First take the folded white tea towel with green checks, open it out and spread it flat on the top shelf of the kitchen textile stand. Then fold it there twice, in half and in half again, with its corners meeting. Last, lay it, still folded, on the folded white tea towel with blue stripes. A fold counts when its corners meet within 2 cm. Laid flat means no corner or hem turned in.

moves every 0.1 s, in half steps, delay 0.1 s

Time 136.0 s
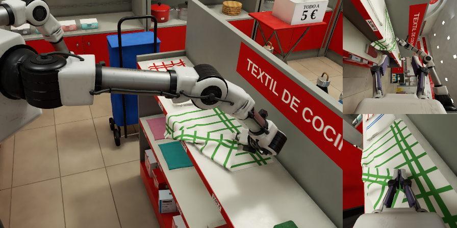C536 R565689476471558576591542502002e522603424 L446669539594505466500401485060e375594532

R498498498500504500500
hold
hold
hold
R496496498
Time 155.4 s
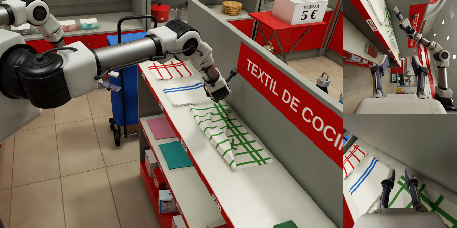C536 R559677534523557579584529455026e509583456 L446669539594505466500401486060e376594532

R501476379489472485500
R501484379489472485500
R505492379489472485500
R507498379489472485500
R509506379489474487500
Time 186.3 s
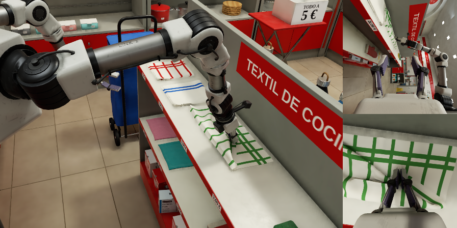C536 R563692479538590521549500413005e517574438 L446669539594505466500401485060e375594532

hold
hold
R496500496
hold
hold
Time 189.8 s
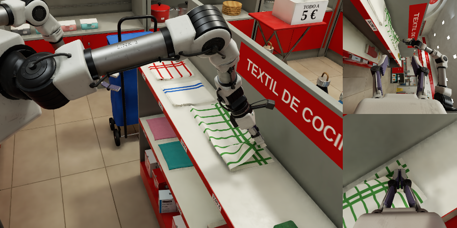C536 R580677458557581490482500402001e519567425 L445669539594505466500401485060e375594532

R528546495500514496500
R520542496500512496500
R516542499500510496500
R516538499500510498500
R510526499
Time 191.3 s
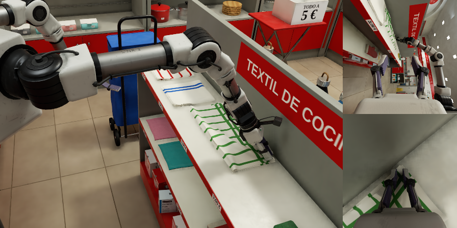C536 R590692458557580481469500405011e517586441 L446669539594505466500401485060e375594532

hold
hold
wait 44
R494498497500500500510
hold
R496496498
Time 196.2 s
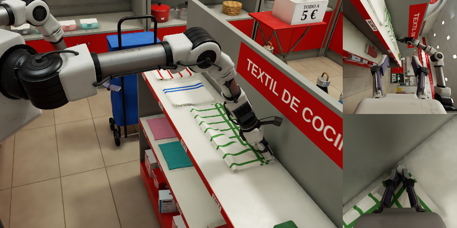C536 R590692458557580481469500405019e517586441 L446669539594505466500401485060e375594532

hold
R496496498500500500508
hold
hold
R496494496
R496488498
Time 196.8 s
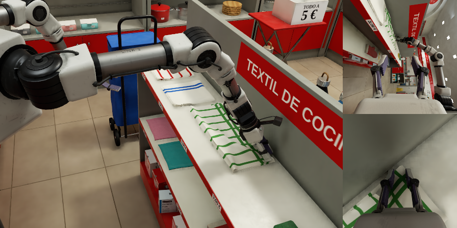C536 R590691458557580481469500405029e517585441 L446669539594505466500401485060e375594532

R490470499
R480450502500498498503
R468430501500488498500
R458422502500476498500
R450424503500468498500
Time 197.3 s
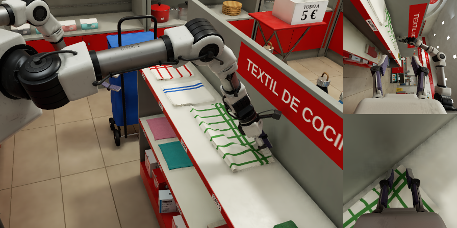C536 R586681458559580484474500403032e518573433 L446669539594505466500401486060e375594532

R450438503500466498500
R466462501500476498500
R484484499
hold
R498498500
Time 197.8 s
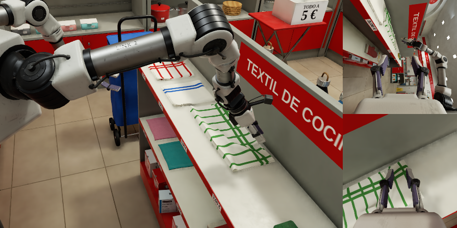C536 R579671459562579496493501400032e519565421 L445669539594505466500401485060e375594532

hold
R488496521500496498494
R476498562499490494500
R465500600499484492490
R458502616499482490500
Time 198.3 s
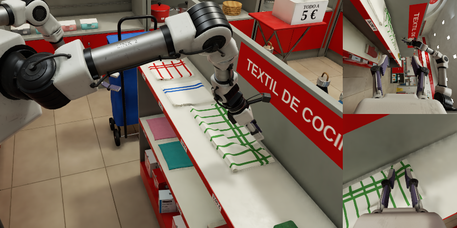C536 R577672467563577498497500400022e516564433 L446669539594505466500401485060e375594532

R458500616501480490494
R460500614501480490500
R464504610501480492496
R466508612501480492500
R470516613501480492500
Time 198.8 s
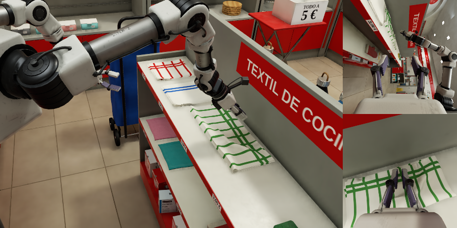C536 R569673492569572507511499401008e507566453 L446669539594505466500401485060e376594532

R474520611503482492500
R478526608503482492500
R484530606503482492500
R485532604503482492493
R485534604505482491500
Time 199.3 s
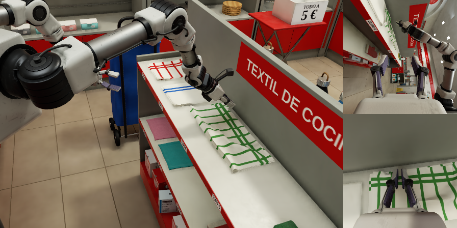C536 R563679519571568518525499403008e495578472 L446669540594505466500401485060e376594532

R487524581503486494500
R492512543
hold
R500494496502498498500
hold
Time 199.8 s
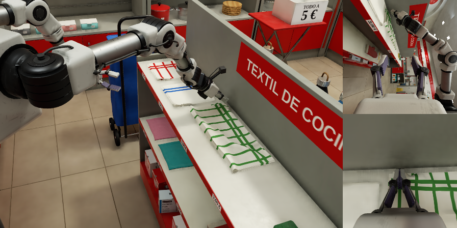C536 R561685536572565525533499406000e489592478 L446669539594505466500401485060e376594532

hold
hold
hold
hold
R497494494
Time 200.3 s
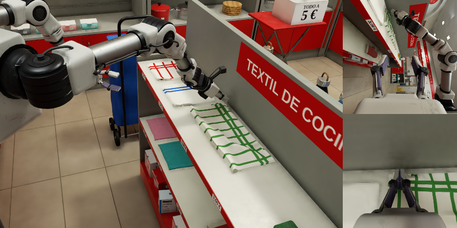C536 R562685536572564526534499406000e489592478 L446669539594505466500401485060e376594532

hold
R497496494
hold
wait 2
R492508499500500504527
R490518501499502506530
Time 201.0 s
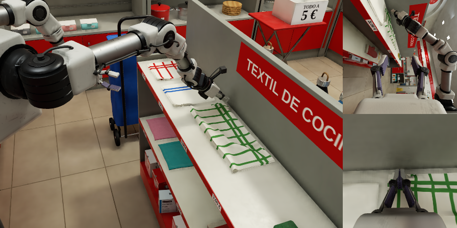C536 R562684536572564526534499406000e489591478 L446669539594505466500401485060e376594532

R490524501
R492522499500500502500
R494518497
R493516495
R495510494500500500500
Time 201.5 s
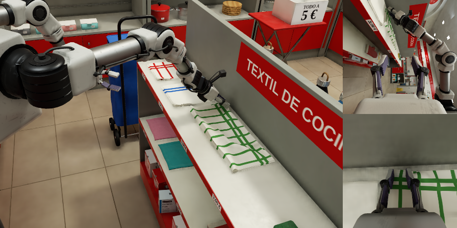C536 R561690536570567525533500406030e488598479 L446669539594505466500401485060e376594532

hold
R496496496
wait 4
R494496497
hold
hold
hold
R495498494
R493500495
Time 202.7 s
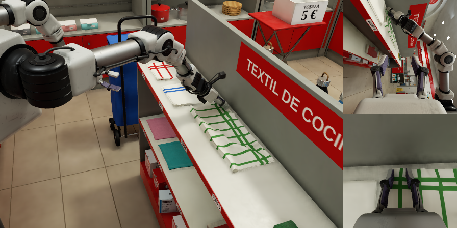C536 R561691536570567525533500406030e488598479 L446669539594505466500401485060e376594532

R492500497
R490498501
R486498501
R486498501
R484498501
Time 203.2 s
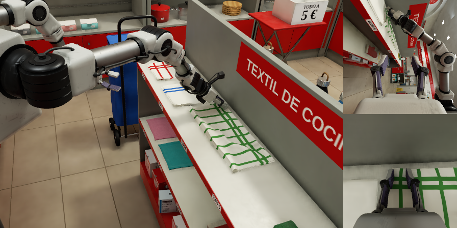C536 R560692537570567525533500406030e487599479 L446669539594505466500401485060e376594532

R486498501
hold
hold
hold
R495498494500500500490
R493496495500500500490
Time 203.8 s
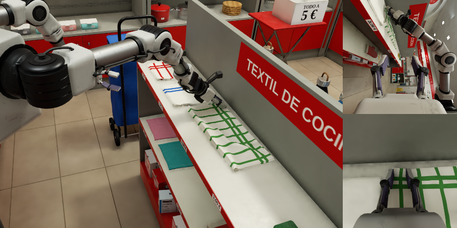C536 R558692538570567525533500406030e486598480 L446669539594505466500401485060e376594532

R493496495500500500490
R493498495500500500490
R493498493500500500491
R493498493500500500495
R493498495
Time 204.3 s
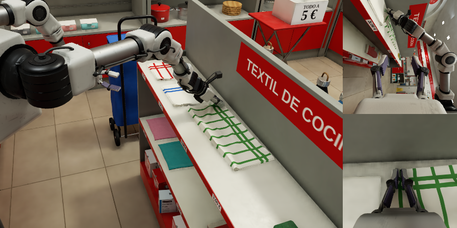C536 R557692538570567525534500406004e486597480 L446669539594505466500401485060e376594532

R493498495
hold
hold
hold
R496496498500500500507
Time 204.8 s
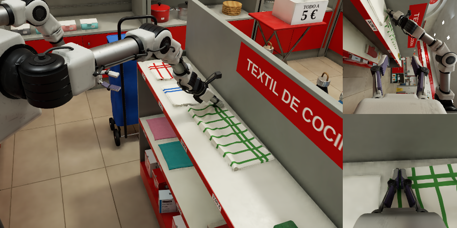C536 R557692538570567525534500406003e486597480 L446669539594505466500401485060e376594532

R494496499500500500516
R494496501
R494498501500500500508
R494498501
R494498501500500500507
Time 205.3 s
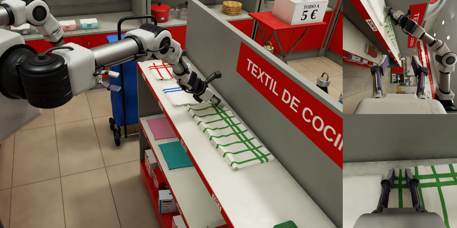C536 R557692538570567525533500406027e486598480 L446669539594505466500401485060e376594532

hold
R496498498
R494498499
R494494499
R492482497
